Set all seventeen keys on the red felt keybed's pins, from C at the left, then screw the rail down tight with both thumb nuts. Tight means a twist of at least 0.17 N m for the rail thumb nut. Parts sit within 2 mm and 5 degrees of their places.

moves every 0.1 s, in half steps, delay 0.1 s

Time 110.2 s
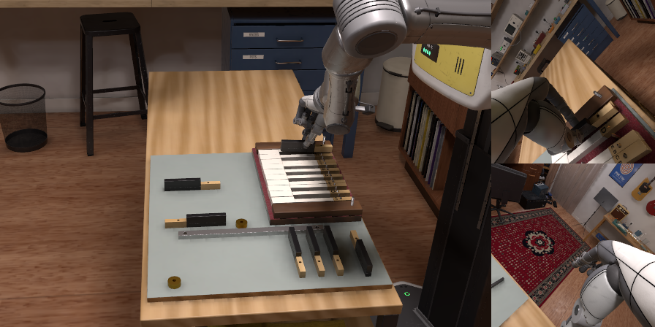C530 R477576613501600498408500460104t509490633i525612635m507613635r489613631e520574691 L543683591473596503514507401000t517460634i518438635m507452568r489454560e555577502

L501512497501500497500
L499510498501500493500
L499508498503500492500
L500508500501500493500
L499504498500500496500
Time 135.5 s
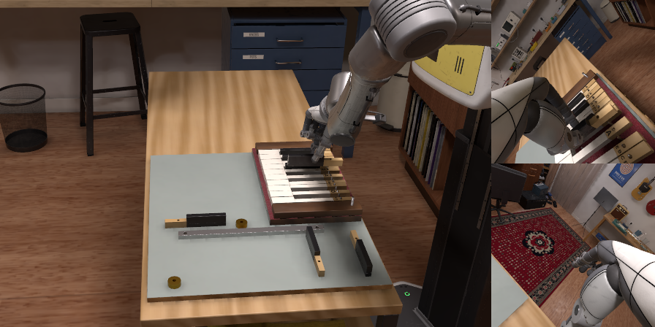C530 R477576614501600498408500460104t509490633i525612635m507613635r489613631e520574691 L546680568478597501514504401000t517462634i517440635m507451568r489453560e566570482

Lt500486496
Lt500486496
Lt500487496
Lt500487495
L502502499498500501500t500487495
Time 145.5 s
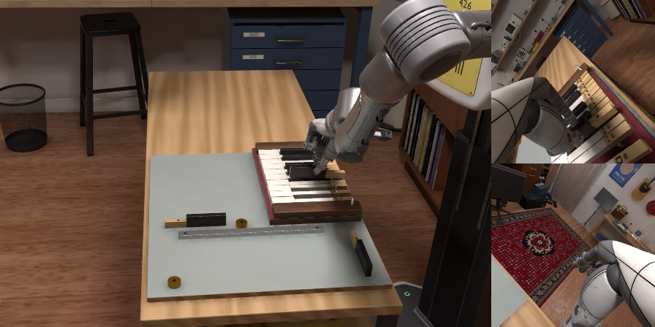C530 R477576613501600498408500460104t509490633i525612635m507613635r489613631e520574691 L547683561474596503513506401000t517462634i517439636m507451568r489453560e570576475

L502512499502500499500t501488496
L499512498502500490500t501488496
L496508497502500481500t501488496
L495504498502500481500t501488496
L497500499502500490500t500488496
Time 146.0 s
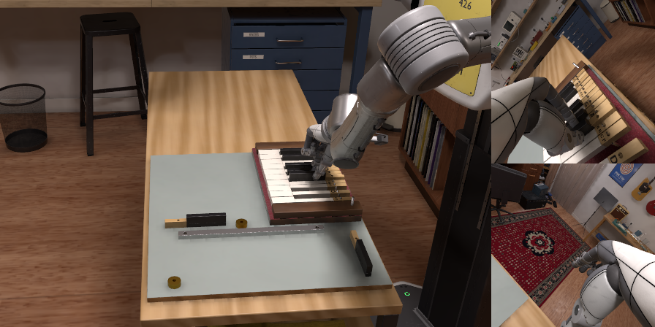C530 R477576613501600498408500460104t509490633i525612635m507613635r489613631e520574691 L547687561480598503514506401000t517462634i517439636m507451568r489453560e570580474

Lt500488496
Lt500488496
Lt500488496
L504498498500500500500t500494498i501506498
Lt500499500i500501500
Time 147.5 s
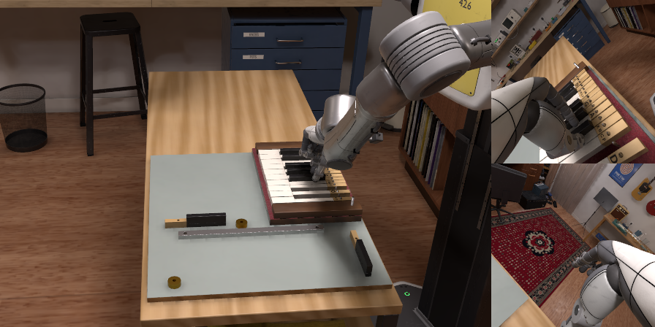C530 R477576613501600498408500460104t509490633i525612635m507613635r489613631e520574691 L547687561485599504514506401006t516466634i517435636m507452570r489455563e571581473

L499482498500504500500i499496500m500500501r500500501
L493472494499514498500i499496500
L481474487499530498500i500499500m500500502r500500502
L467482476498550496500i500501500r500501504
L457490469499562494500m499499504r500501505
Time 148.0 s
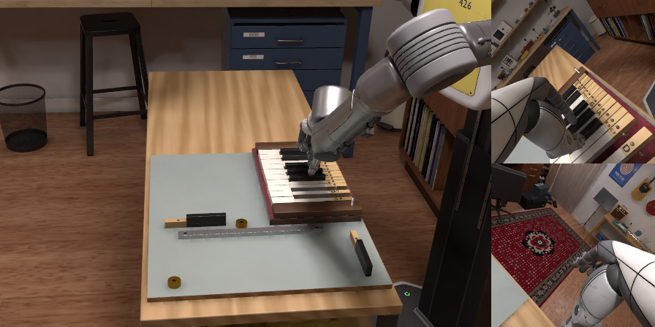C530 R477575614501600498408500460104t509490633i525612635m507613635r489613631e520574691 L543682559486599506497505400008t516466634i516431635m507453573r489455565e573579471

L453494469499566494500t500501500m499499504r500501504
L451496470497568495500r500501503
L450496473496568495500m500500502
L452498474495568498500m500500502r500500501
L452498474495570498500
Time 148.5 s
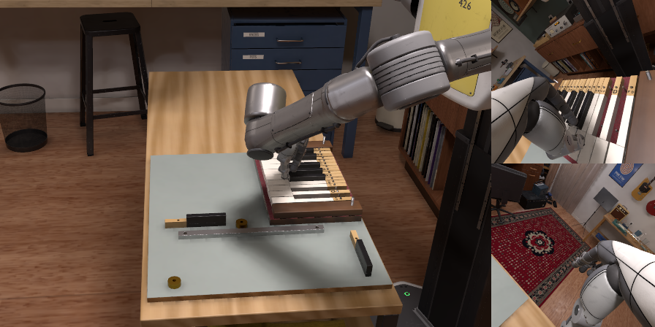C530 R477576613501600498408500460104t509490633i525612635m507613635r489613631e520574691 L529681551496599510439505421009t516467634i517432635m507452578r489457571e567589477

L454498473495570498500m500500502
L454500473493570499500
L454500473492570502500m500501501
L454500473494570501500
L454500473494568501500
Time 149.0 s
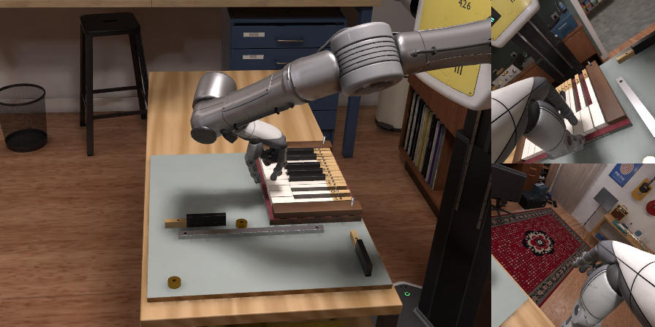C530 R477576613501600498408500460104t509490633i525612635m507613635r489613631e520574691 L515681544502600507403504474008t516467634i517432635m507453580r489457571e555593498

L454498473493568503500
L456498472493570503500
L456498472495570503500
L456498472495570504500
L457498469495572504500
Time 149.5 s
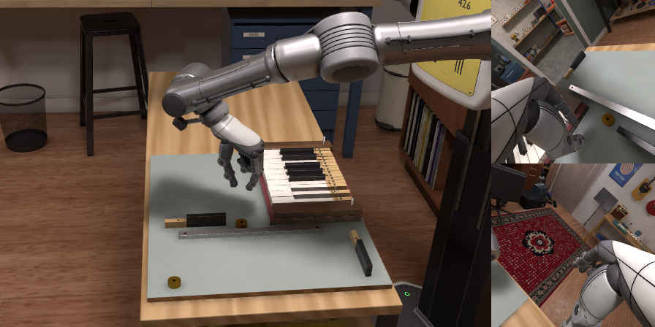C530 R477576613501600498408500460104t509490633i525612635m507613635r489613631e520574691 L502681538504600502407503537008t516467634i517432635m507453580r489457571e550595518

L457498469497572504500
L455498470497570504500
L455500470497570504500
L455502470500570504500e499490498
Re498502496 L458504471500566504500e502498486
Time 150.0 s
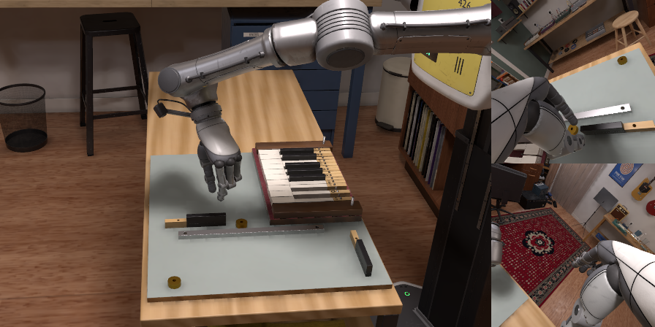C530 R477576613501600498408500460104t509490633i525612635m507613635r489613631e520574691 L489681531503600499450502586008t516467634i517432635m507453580r489457571e549592525

L464510475499558503500
L474518481499542503500
L487524491499524503500
L496522497501512502500
hold
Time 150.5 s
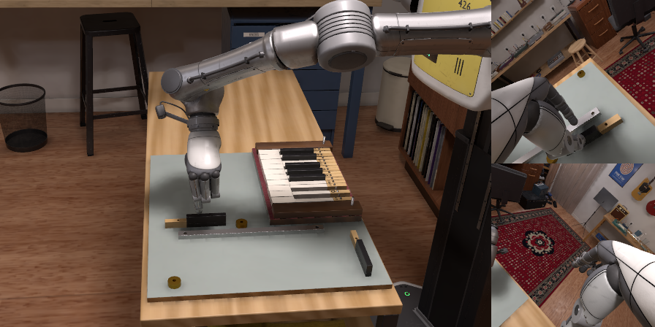C530 R477576613501600498408500460104t509490633i525612635m507613635r489613631e520574691 L482686526502600499486501599008t516467634i517432635m507453580r489457571e549591522

hold
hold
hold
L504506498
L505516497500498500500
L505520497
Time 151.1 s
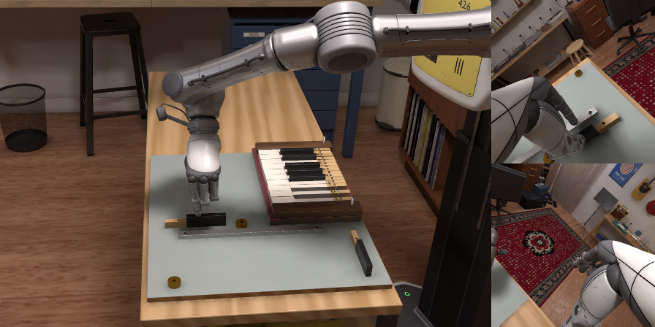C530 R477575613501600498408500460104t509490633i525612635m507613635r489613631e520574691 L482687526501600499487501599008t516467634i517432635m507453580r489457571e549592522

L504520498
L504514498
L504508498t500499500i500502500
Lt501496500i501505500
L504500500
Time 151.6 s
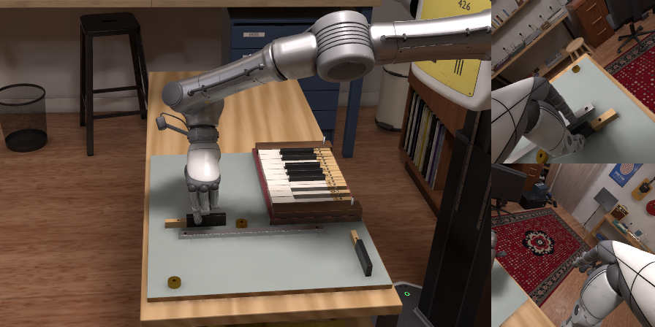C530 R477576613501600498408500460104t509490633i525612635m507613635r489613631e520574691 L482692526501600499486501599008t516467634i517433635m507453580r489457571e549597523

Lt501496500i501505500
Lt500496500i500505500
Lt500499500i500505500
Lt500497499i500503499
Lt500492498i501507497m500500498r500500498
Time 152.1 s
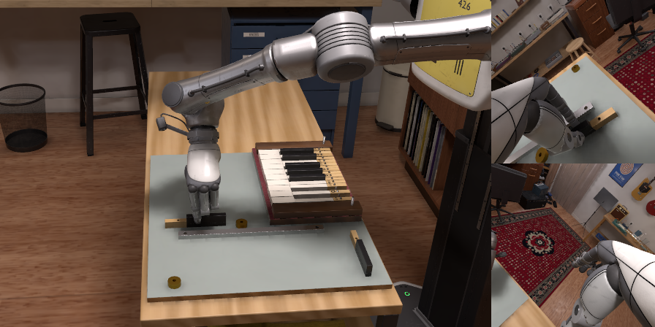C530 R477576613501600498408500460104t509490633i525612635m507613635r489613631e520574691 L482692526501600499486501599001t516463635i517438636m507453580r489457571e549597523

Lt501487496i502511495m500500496r500500497
Lt501487496r500500497
L504496498t501487496i502512496m500500497r500500497
L504490498t501487496m500500497r500500497
L504480498t501487496m500500497r500500497
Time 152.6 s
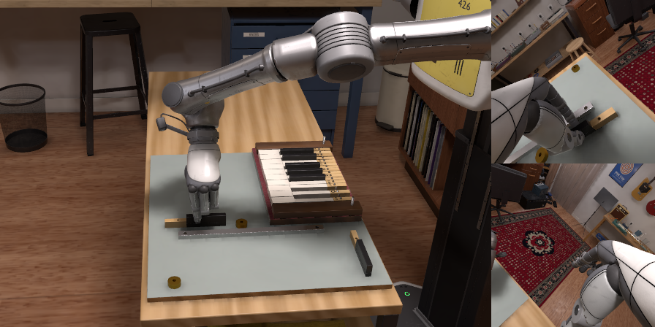C530 R477576613501600498408500460104t509490633i525612635m507613635r489613631e520574691 L482692526501600499486501599000t517462634i517439635m507453576r489456568e549597523

L504460500t501487496m500500497r500500497
L505440502501496502500t501487496m500500497r500499497
L519434507500478500500t501487496m500500497r500499497
L536444512500458500500t500487496m500500497
L548466517500442500500t500488496m500500497r500499498
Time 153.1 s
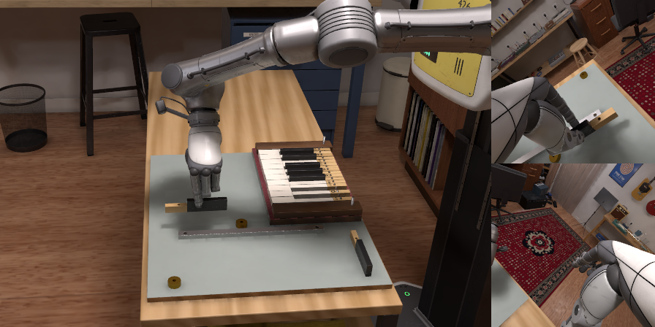C530 R477576613501600498408500460104t509490633i525612635m507613635r489613631e520574691 L483681527500600499479501598000t517462634i517439635m507453572r489456563e549588521

L551486520499432498500t500488496i502513495m500499497
L556500520501428497500t500488496r500499499
L556502520501428497500t500487496r500499499
L558500520501426497500t500487496i502512496
L556500520501428497500t500487496
